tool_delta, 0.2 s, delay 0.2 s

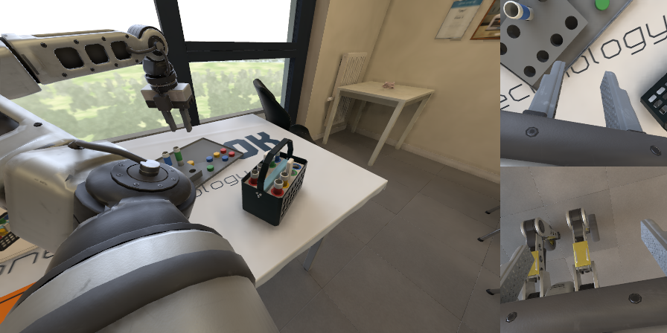R 369 144 -91, 0 100 0, 53 0 -85, 110. L -210 200 482, 3 98 20, 100 -1 -9, 38. Base. Head 58 36. Camera 1191, 0 59 81, 100 0 0

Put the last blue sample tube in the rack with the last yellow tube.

R500500500500500500500 L526419538499500507500 E500500
